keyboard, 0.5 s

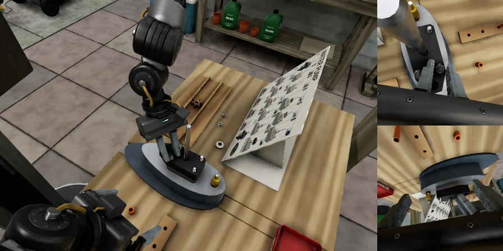R -87 477 160, 35 81 47, -80 0 60, 110. L -19 521 329, 23 90 -37, -84 0 -54, 22. Base. Camera 1468, 4 77 63, 100 -5 0

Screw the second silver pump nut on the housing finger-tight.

L> r1 s1 q21
